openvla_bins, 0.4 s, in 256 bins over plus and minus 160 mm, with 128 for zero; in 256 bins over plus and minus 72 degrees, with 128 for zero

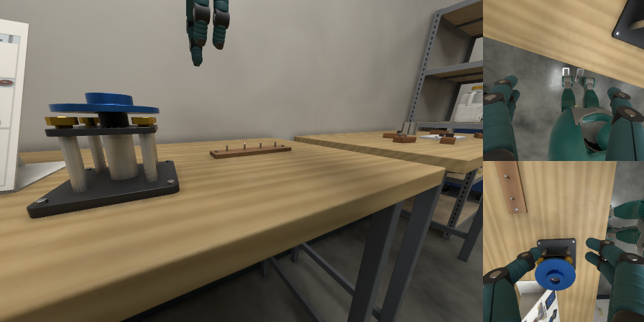R -57 -168 235, 0 97 26, 43 24 -87, 65, tips 0 -42 145, 12 40 146, -12 40 146. L -264 -71 -32, 0 97 26, 76 -17 62, 126, tips 0 75 145, 12 -74 147, -12 -74 147. Base. Camera 101, 0 -97 -26

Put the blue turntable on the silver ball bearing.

152 125 131 128 128 129 132 128 128 128 128 128 128 128 128 128 128 128 128 128 128 128 255 128 128 128 128 128 128 128 128 128 128 128 128
